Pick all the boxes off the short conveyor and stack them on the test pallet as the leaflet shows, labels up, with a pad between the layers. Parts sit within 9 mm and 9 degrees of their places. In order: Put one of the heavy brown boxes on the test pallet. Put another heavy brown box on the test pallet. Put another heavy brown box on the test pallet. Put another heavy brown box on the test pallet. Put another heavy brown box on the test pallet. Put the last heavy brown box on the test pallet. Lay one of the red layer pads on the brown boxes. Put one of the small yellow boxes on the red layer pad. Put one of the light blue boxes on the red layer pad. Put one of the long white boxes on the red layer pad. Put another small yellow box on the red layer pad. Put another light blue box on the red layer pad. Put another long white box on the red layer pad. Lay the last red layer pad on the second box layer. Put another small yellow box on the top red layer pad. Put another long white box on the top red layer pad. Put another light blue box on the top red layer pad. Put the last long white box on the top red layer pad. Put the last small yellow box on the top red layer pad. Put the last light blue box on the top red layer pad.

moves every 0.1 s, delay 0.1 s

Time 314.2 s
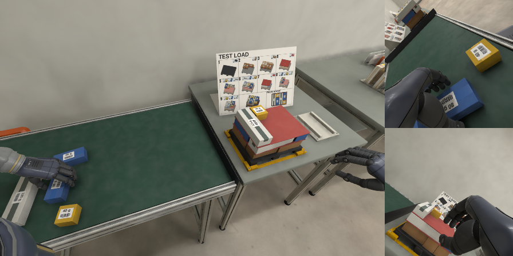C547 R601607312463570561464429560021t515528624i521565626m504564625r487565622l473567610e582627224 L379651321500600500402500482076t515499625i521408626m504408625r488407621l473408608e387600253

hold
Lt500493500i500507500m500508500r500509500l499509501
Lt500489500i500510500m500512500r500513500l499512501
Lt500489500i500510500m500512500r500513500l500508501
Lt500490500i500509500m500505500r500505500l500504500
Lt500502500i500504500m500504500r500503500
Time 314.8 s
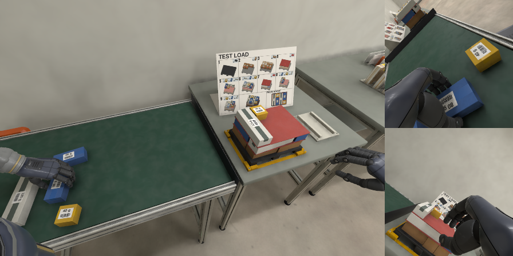C547 R601607312463570561464429560021t515528624i521565626m504564625r487565622l473567610e582627224 L379651321500600500402500482057t515490625i521417626m504419625r488419621l472418609e387600253

Lt500502500i500500499m500501500r500503500l500504500
Lt500494499i500503499m500503499r500504500l500504500
Lt501482498i500508499m500505499r500501500l500500499
Lt501477497i500511499m500506499r500502500l500502500
Lr500503500
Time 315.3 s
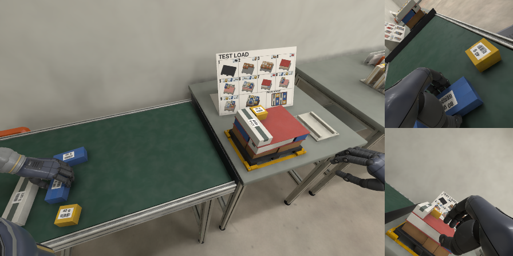C547 R601607312463570561464429560021t515528624i521565626m504564625r487565622l473567610e582627224 L379651321500600500402500482049t515486624i521422625m504422625r488422621l473422609e387600253

Li500512499m500508499l500505500
Lt500483497i500510499
Lt500486498i500508499m500507499
Lt499488498i499506499m500505499l500501500
Lt499490499i500505500m500504500
L500497499t499492499i500503499m501503499
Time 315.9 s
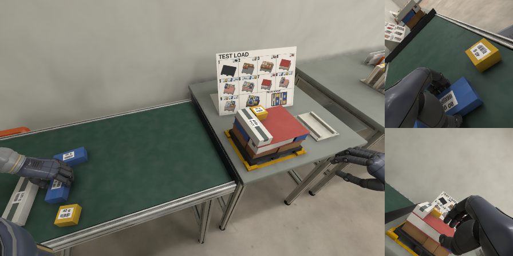C547 R601607312463570561464429560021t515528624i521565626m504564625r487565622l473567610e582627224 L379651321500600500402500482049t516487625i521423625m504423625r488423622l473426609e387600253

L500492499t499493499
L500485499r500501500
L501476499t499491499i500503500e494491498
L504467500t499487499i500505500r500502500l500501500
L509459500t500485499i500506500m500504500
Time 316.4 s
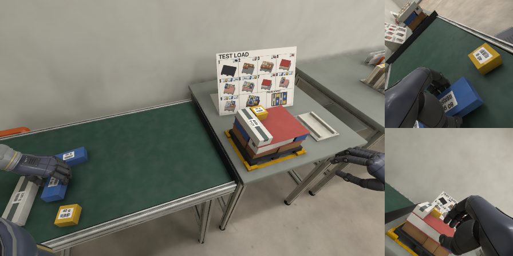C547 R601607312464570561464429560021t515528624i521565626m504564625r487565622l473567610e582627224 L380643321500600500402500482050t515488624i521423625m504423625r488423622l473426609e385597252

L521461502
L534470505500499500500t499487498e500500500
L545480508t499490499i500505500m500504499
L549486509499499500500t499492499i500504500r500502499
L551489508500499499500t499493499i500503499m500503499e506509506
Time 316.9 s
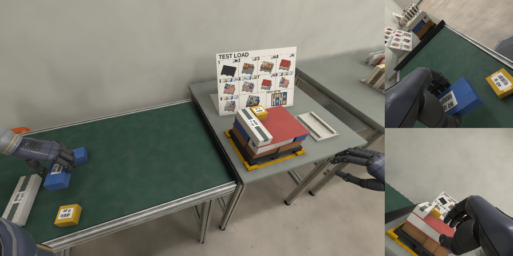C547 R601607312463570561464429560021t515528624i521565626m504564625r487565622l473567610e582627224 L396627324499600500402499481049t515487624i521423626m504423626r488423622l473426609e386599253

L551491507500499499500t499494499
L552492506i500502500r500501500
L552492506500499500500t499490499i500503500
L551491507501498500500t499487499i499505500m500503499e506504514
L551489508m500504499
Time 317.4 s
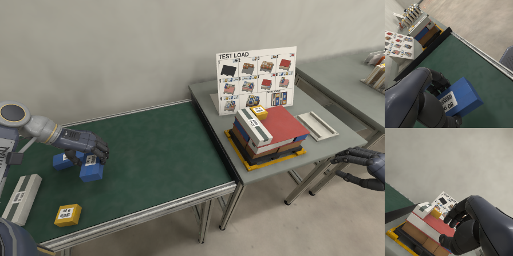C547 R601607312463570561464429560021t515528624i521565626m504564625r487565622l473567610e582627224 L424622328499600499402499479050t515488624i521423625m504423625r488423622l473426609e390602259

L552488508500499499500t500488499
L552489508500499499500t500489499i500505499
L552490508t499490499e508496528
L552490508501499500500t499491499i500504499
L551490508501498500500
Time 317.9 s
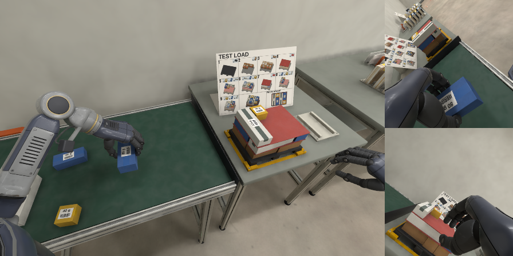C547 R601607312463570561464429561021t515528624i521565626m504564625r487565622l473567610e582627224 L450617333499600499403499477049t515487624i521423625m504423625r488423622l473426609e393602270

L550490508i500504500
L550490508500499499500t500490499i500505500e516490533
L550490508500499499500t500489499
L550490508
L552490508501499499500t500490499e526486535
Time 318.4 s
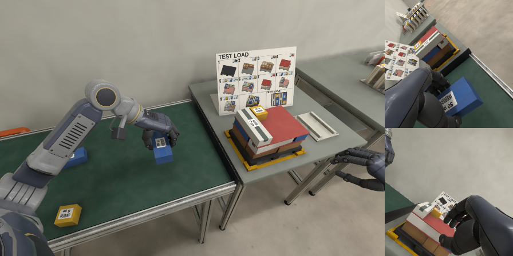C547 R601607312463570561464429560021t515528624i521565626m504564625r487565622l473567610e581627224 L477613337499600499403499475049t515487624i521423625m504423625r488423622l473426609e401597289

L549490508501498499500
L542491507t500491499i500504499
L534492505
L527494504
L520496503t500490500i500504500
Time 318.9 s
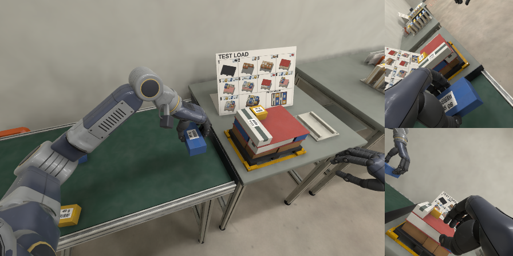C547 R600607312463570561464429560021t515528624i521565626m504564625r487565622l473567610e581627224 L504607342500600500404500473050t515488624i521423625m504423625r488423622l473426609e417589306

L512498501t500489499i500505500
L506499500500499500500t500488499l500501500
hold
Lt499490499
hold
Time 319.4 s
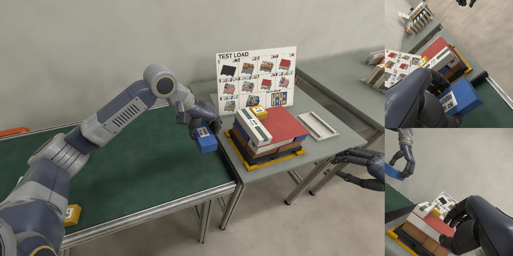C547 R601607312463570561464429560021t515528624i521565626m504564625r487565622l473567610e581627224 L509607343500600499404499472049t515487624i521423625m504423625r488423622l473427609e420588308

Lt499491499i500504499
hold
hold
L498499499t500490499i500504500
Lt500489499
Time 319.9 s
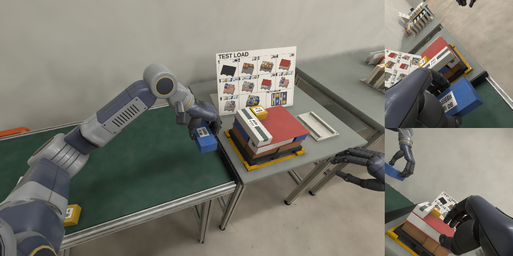C547 R601607312463570561464429560021t515528624i521565626m504564625r487565622l473567610e581627224 L509607343500600500404500472050t515488624i521423625m504423625r488423622l473427609e420588307

Li500505500r501502500
hold
hold
Lt500490499i500504499 B501498500
Lt500491499 B505490500
B510479500
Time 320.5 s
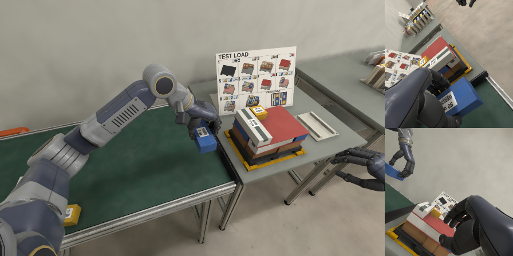C547 R601607312464570561464429560021t515528624i521565626m504564625r487565622l473567610e581627224 L509607343500600500404500472049t515488624i521423625m504423625r488424622l473427609e420588307

L503500500i500504500 B515469500
Lt500489499 B520460500
Lt500488499i500505500r500502499 B524452500
Lt500489499 B526447500
Li500504499 B527443500
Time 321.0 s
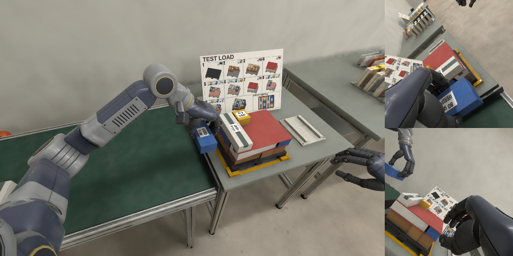C547 R601607312463570561464429561021t515528624i521565626m504564625r487565622l473567610e581627224 L508607343500600499404500472049t515488624i521423625m504423625r488424621l473427609e420588307

Lt500490499r500501500 B528442500
B528442500
Li500504500 B527445499
Lt500489499 B525450500
B521457500
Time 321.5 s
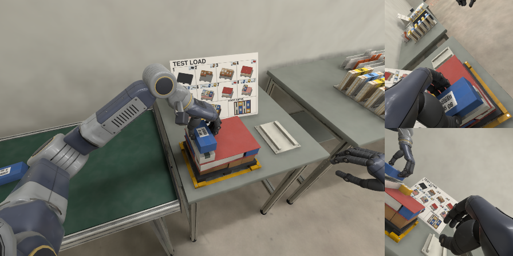C547 R600608312463570561464429561021t515528624i521565626m504564625r487565622l473567610e580627223 L508607343499600499404499472049t515488624i521423625m504423625r488423621l473427609e419588307

B517465500
Lt500490499 B513474500
B508484500
hold
Lt500491499
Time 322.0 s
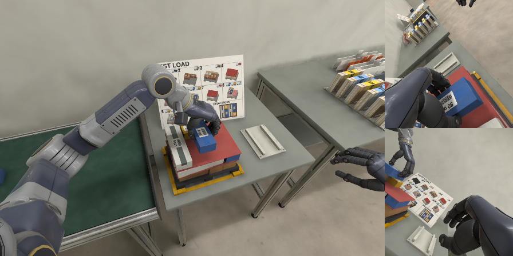C547 R600608312463570561464429560021t515528624i521565626m504564625r487565622l473567610e580627223 L507607342499600499404499472049t515488624i521423625m504423625r488423622l473427609e418589307

hold
hold
hold
hold
hold
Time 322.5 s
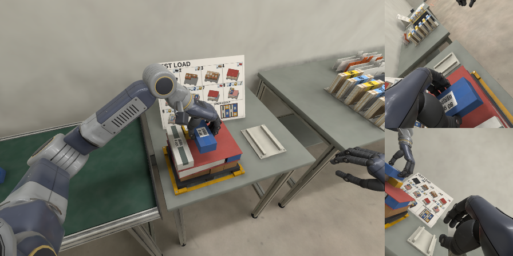C547 R600607312463570561464429561021t515528624i521565626m504564625r487565622l473567610e581627224 L508607343500600499404499472050t515488624i521423625m504423625r488423622l473427609e420588307

hold
L499502498
L500506499
L501511498
L502515497
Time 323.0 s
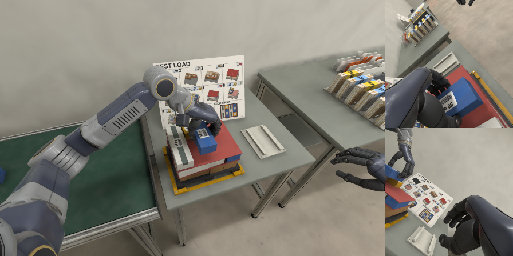C547 R601607312463570561464429560021t515528624i521565626m504564625r487565622l473567610e581627224 L509610343500600500404499472050t515488624i521423625m504423625r488423622l473427609e420590307

L501515497
L500512498
L499508498
L498505499
hold
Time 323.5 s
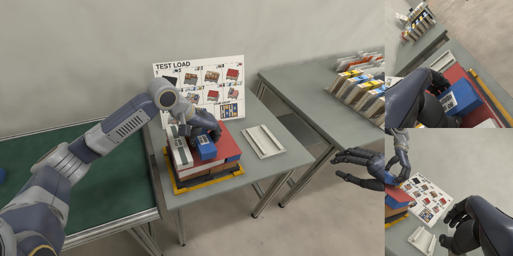C547 R601607312463570561464429560021t515528624i521565626m504564625r487565622l473567610e581627224 L509616342500600499404499472050t515488624i521423625m504423625r488423622l473427609e420594304

hold
hold
L500503500
L500507500
L499509500
L499508500
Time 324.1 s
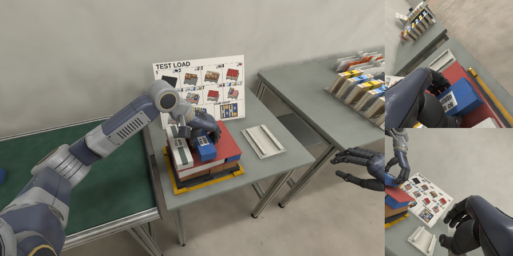C547 R601607312463570561464429560021t515528624i521565626m504564625r487565622l473567610e581627224 L509618342500600500404500473050t515488624i521423625m504423625r488423622l473427609e420595304

L499506499
L499504499
hold
hold
hold
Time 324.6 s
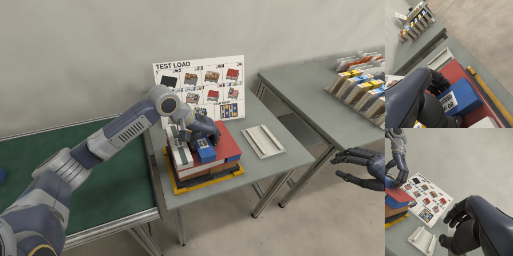C547 R601607312463570561464429560021t515528624i521565626m504564625r487565622l473567610e581627224 L509621342500600500404500472050t515488624i521423625m504423625r488424621l473427609e420597303

L499500499t500495500i500502500m500502500r500501500
Lt499500500i499500500m500501500r500501500
Lt500502500i500498500m500498500r500498500l500498500
Lt500503500i500497500m500497500r500497500l500497500
Lt500503500i500496500m500496500r500495500l500496500
Li500497500r500497500l500497500
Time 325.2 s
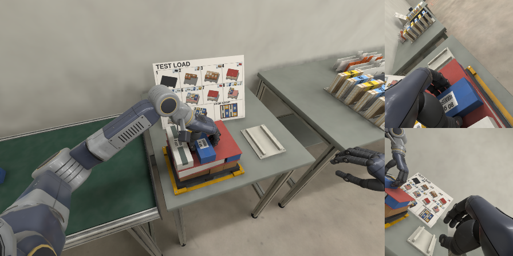C547 R601607312463570561464429560021t515528624i521565626m504564625r487565622l473567610e581627224 L509621342500600500404500472055t515491624i521420626m504421625r488421622l473425609e420597303

Lt500499500i500497500m500497500r500496500l500492500
Ll500494500
Lt500498500i500499500
Ll500497500
Lt500499500
hold
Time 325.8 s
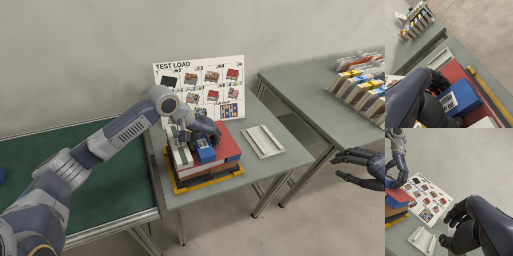C547 R601607312463570561464429560021t515528624i521565626m504564625r487565622l473567610e581627224 L509621342500600500404500472058t515490624i521417626m504418625r488417621l473415609e420597303

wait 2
L499499499499500503500
L500498499498500507500
L501497500497500511500
L501496500497500513500e514476519
L501496500497500513500r499500500
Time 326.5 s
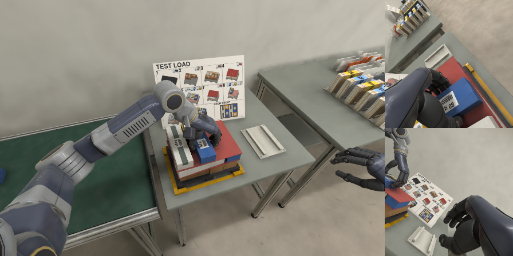C547 R601607312463570561464429560021t515528624i521565626m504564625r487565622l473567610e581627224 L509620342487599496405487473057t515490624i521417626m504418625r488417621l473415609e425589309

L502496499496500513500
L501497499497500511500
L500497499498500509500
L496498498499500505500
L492499497
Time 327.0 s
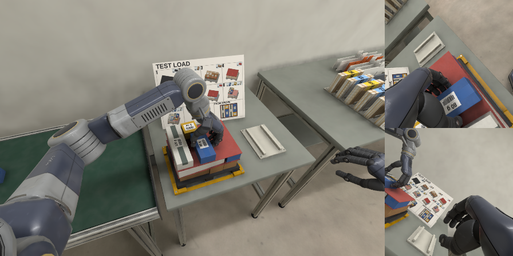C547 R600607312463570561464429560021t515528624i521565626m504564625r487565622l473567610e581627224 L509618342468594491410466474057t515490624i521417626m504417625r487417622l473415609e432581314

L490500496500500500500
L491500496
L493500497
L494499498
hold
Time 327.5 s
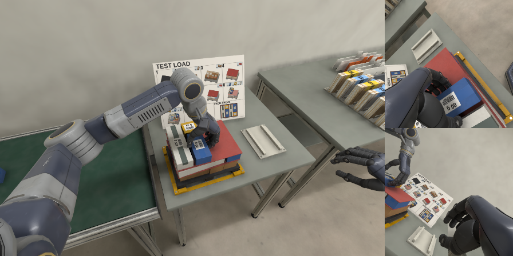C547 R601607312463570561464429560021t515528624i521565626m504564625r487565622l473567610e581627224 L505618341467594491410466474057t515490624i521417626m504417625r487417622l473415609e429582313

hold
L499500499
hold
L499499499t500504500i500496500m500496500r500495500l500496500
L501495499t500509500i500491500m500490500r500490500l500494499
L502490500m500491500
L501482500l500497499
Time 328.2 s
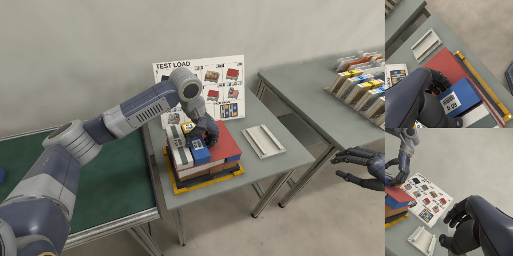C547 R601607312463570561464429560021t515528624i521565626m504564625r487565622l473567610e581627224 L505617341467594491410466474069t515495624i521411626m504411626r487410622l473410609e429581314

L498476498
L485476495500500499500e488489500
L470480493501500498500
L458492491501500497500
L452504490500501496500
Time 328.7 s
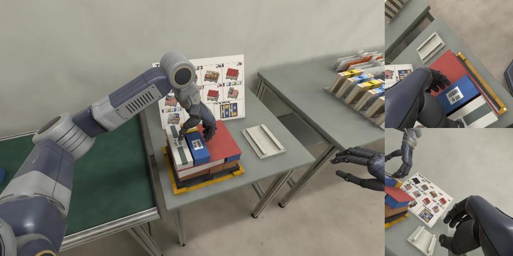C547 R600607312463570561464429560021t515528624i521565626m504564625r487565622l473567610e581627224 L497606339469595492409468474075t515498624i521408626m504408625r487407622l473408608e420579311

L450510490500501497500e459519470
L451512489501501497500l500499500
L451512487501501497500
L451511487501501497500l500499500e468518461
L451511488501501496500l500499500
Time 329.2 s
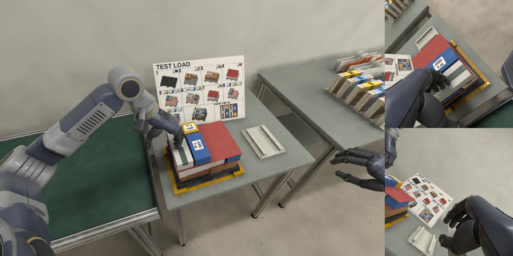C547 R601608312463570561464429560021t515528624i521565626m504564625r487565622l473567610e581627224 L473612334475597494407474475076t515499624i521408626m504408625r487407622l473407608e403589296

L451512490500501496500
L451512491500500497500
L452512490501500497500e485511460
L452511490501501497500
L451510490501501497500
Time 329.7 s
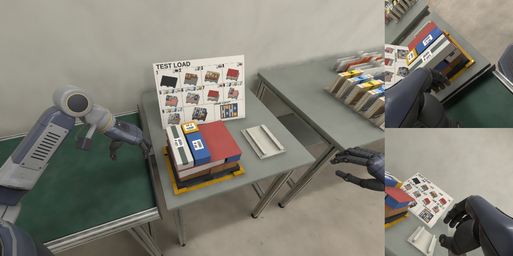C547 R601607312463570561464429560021t515528624i521565626m504564625r487565622l473567610e581627224 L447619329482598496405482475076t515499624i521408626m504408625r487407622l473407608e391598273

L450510491500501497500
L450511491500501497500
L451511491501501497500e496502474
L452511490501501497500
L452511490501500497500
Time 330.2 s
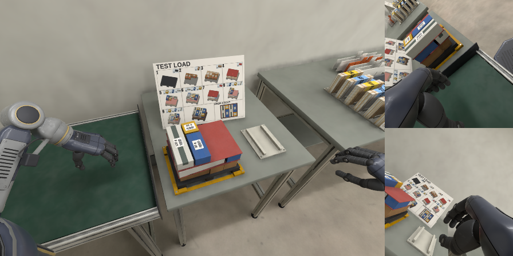C547 R601607312463570561464429560021t515528624i521565626m504564625r487565622l473567610e582627224 L418625324489599498403489477076t515499624i521408626m504408625r487407622l473407608e388602253

L453511490501500496500
L452511490501501497500e494493489
L452510490500501497500
L456508490500501497500
L462507492501501498500
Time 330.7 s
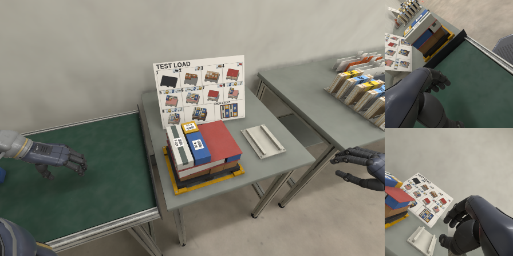C547 R601607312463570561464429560021t515528624i521565626m504564625r487565622l473567610e582627224 L392632319497600499403497478076t515499624i521408626m504408625r487407622l473407608e386599248

L469506493501500499500
L476505494500500499500
L484503496
L490501498500500500500
hold
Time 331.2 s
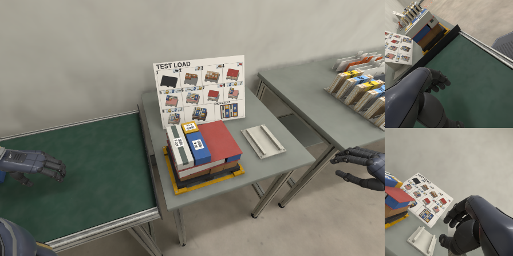C547 R601607312463570561464429560021t515528624i521565626m504564625r487565622l473567610e582627224 L378635317500600500402500479076t515499624i521408626m504408625r487407622l473407608e384596249

hold
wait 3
L501500499
hold
L501499499
L501499499
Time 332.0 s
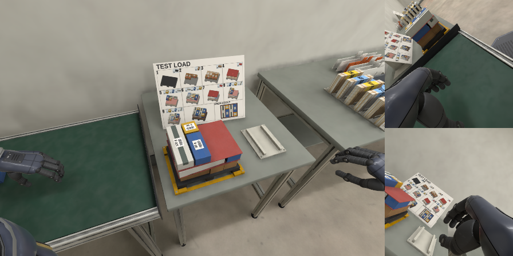C547 R601607312463570561464429560021t515528624i521565626m504564625r487565622l473567610e582627224 L378635317500600500402500478076t515499624i521408626m504408625r487407622l473407608e384596249

hold
hold
B498505500
B494513500
B489522500
B485530500
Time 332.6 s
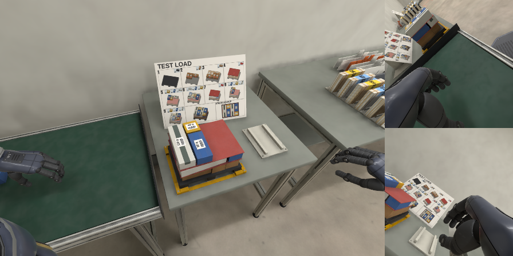C547 R600608312463570561464429561021t515528624i521565626m504564625r487565622l473567610e581627224 L377634316499600500402499478076t515499624i521408626m504408625r487407622l473407608e384596248

B481538500
B478545500
B476550499
B474555499
B472558500
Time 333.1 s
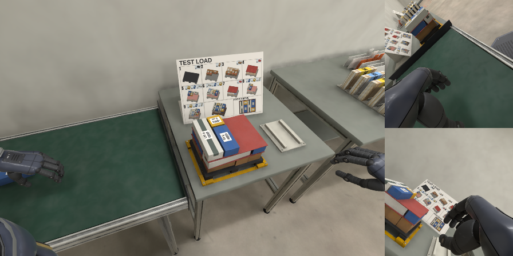C547 R601607312463570561464429560021t515528624i521565626m504564625r487565622l473567610e581627224 L378634316500600500402499478076t515499624i521408626m504408625r487407622l473407608e384596248

B470560500
B470561500
B471561500
B472558500
B473555499
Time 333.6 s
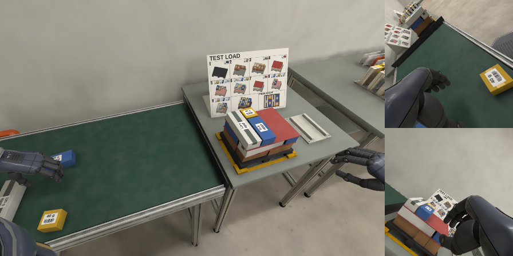C546 R601607313464570561464429560021t515528624i521565626m504564625r487565622l473567610e582627224 L378635317500600500402500478076t515499624i521408626m504408625r487407622l473407608e385596249

B475550499
B478544500
B482537500
B486530500
B490522500
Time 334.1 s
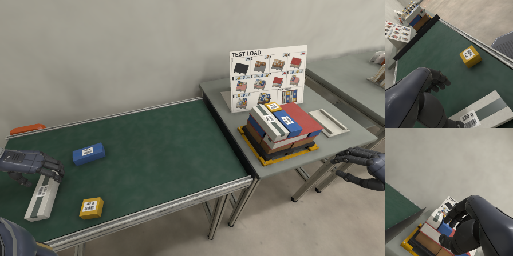C546 R601607313464570561464429560021t515528624i521565626m504564625r487565622l473567610e585627225 L379635317500600500402500478076t515499624i521408626m504408625r487407622l473407608e387596250

B494513500
hold
hold
L502502499 B500500500
L499508498
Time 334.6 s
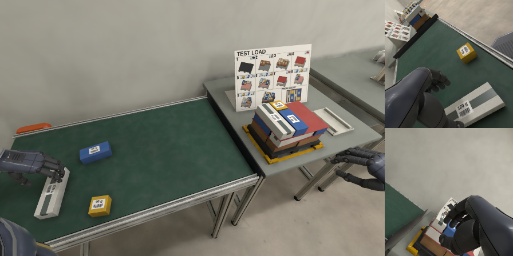C547 R601607312463570561464429561021t515528624i521565626m504564625r487565622l473567610e581627224 L378635317500600500402499478076t515499624i521408626m504408625r487407622l473407608e384597249

L496516497
L496520497
L498522498
L500521498
L501517498
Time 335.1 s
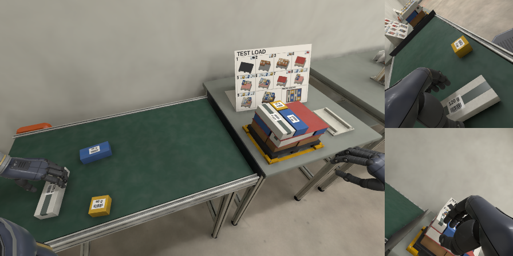C547 R601607312464570561464429560021t515528624i521565626m504564625r487565622l473567610e582627224 L377646316500600499402500478076t515499624i521408626m504408625r487407622l473407608e386600249

L501514498
L500509499
L499505500
hold
hold
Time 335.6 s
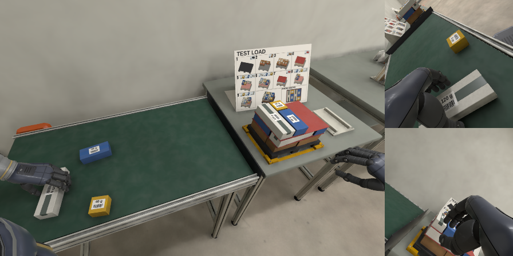C547 R601607312463570561464429560021t515528624i521565626m504564625r487565622l473567610e582627224 L377651316500600500402500478076t515499624i521408626m504408625r487407622l473407608e387601249

hold
Lt500491500i500508500m500508500r500509500l499509501
Lt500487500i500511500m500512500r500512500l499512501
Lt500488500i500511500m500512500r500512500l500508501
Lt500498500i500501500m500501500r500505500l500502500
Lt500492500i500502500m500500499r500502500l500501500
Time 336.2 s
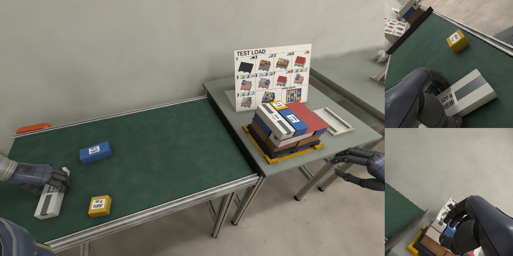C547 R601607312463570561464429560021t515528624i521565626m504564625r487565622l473567610e582627224 L377650316500600500402500478053t515488624i521419626m504419625r487419622l473417609e387601249

Lt501484498i500506499m500501499l500501500
Lt502474495i500513498m500508498r500504500l500503500
Lt501478495m500507499
Lt501478495i500515498m500509499l500505500
Lt500479496r501504499
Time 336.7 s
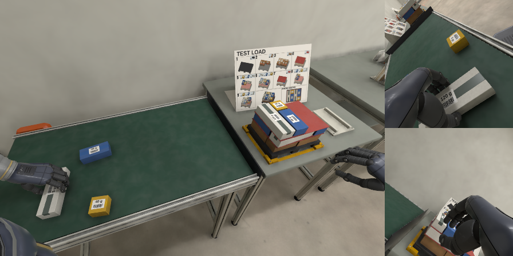C547 R601607312463570561464429560021t515528624i521565626m504564625r487565622l473567610e582627224 L377651316500600500402500478048t516483624i521420625m504420625r487420622l473422609e387601249

Lt500481497i500513499
Lt500483497i500510499m500506499l500501500
Lt499485498i500508500m500504500
L500497499t499489498i500506499m500503500r500502500
L501493499t499490499
L501486500t499491499i500505500r500501500l500499500
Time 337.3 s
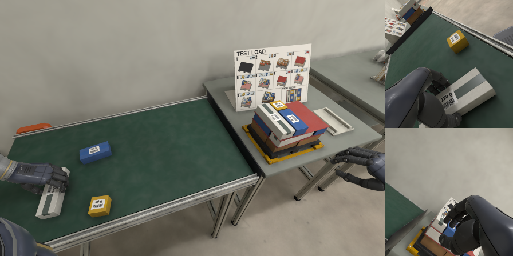C547 R601607312463570561464429560021t515528624i521565626m504564625r487565622l473567610e582627224 L377649316500600500402500478049t516485624i521421625m504420625r487421621l473423609e387601249

L501477500i500505500m501503500l500501500e494491498
L502468499t499489499
L506460499l500501500
L516461503
L530469507500499500500
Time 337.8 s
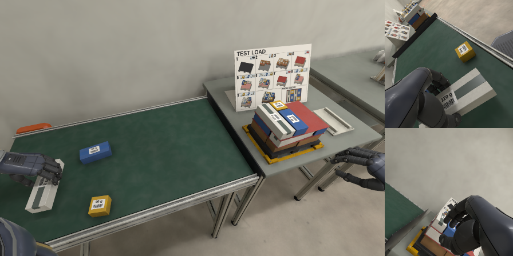C547 R601607312464570561464429560021t515528624i521565626m504564625r487565622l473567610e582627224 L379634316499600500402499478049t515485625i521421626m504420626r487421622l473423609e385597248

L541479511e503505502
L547486512
L550490512500499500500
L551491512t500490499e508509508
L551492512501499499500
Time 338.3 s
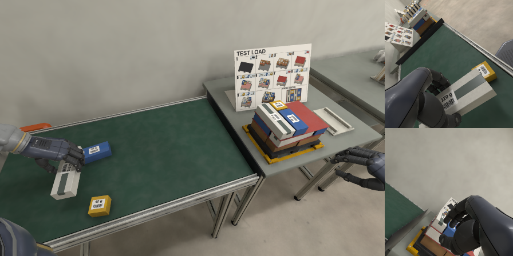C547 R601607312463570561464429560021t515528624i521565626m504564625r487565622l473567610e582627224 L402625323499600499403499477049t515485625i521421626m504420626r487420622l473423609e387600250

L550491512501499499500
L550491512500499499500e505504517
L549491512500499500500
L549492512500499500500
L550492512
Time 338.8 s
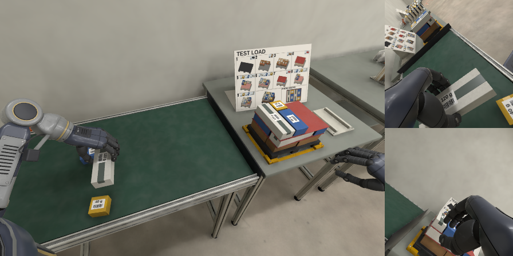C547 R601607312463570561464429560021t515528624i521565626m504564625r487565622l473567610e582627224 L432621330499600499403499475049t515485625i521421626m504420626r487420622l473423609e391603261

L550492512501499499500e507498525
L549491512501498499500
L549491512
L549491512500499500500
L549491511e513490534
